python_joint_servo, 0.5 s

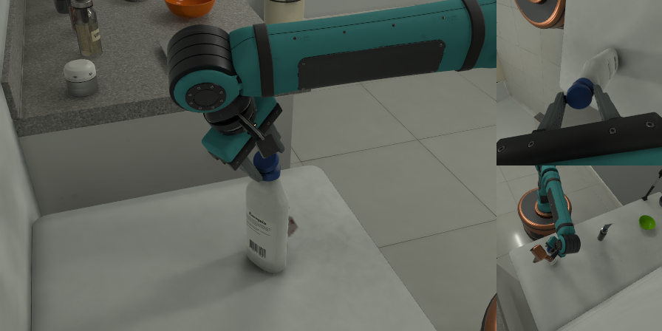R joints 12 22 74 -21 108 48, 757 -227 971, -45 -24 -86, 76 40 -51, 47. Camera 986 424 1459, -24 -77 -59, -95 30 0
arm.servo_j([0.214, 0.378, 1.290, -0.358, 1.877, 0.833])
arm.gripper.move(0.047)

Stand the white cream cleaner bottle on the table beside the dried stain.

arm.servo_j([0.213, 0.381, 1.284, -0.360, 1.885, 0.832])
arm.gripper.move(0.033)
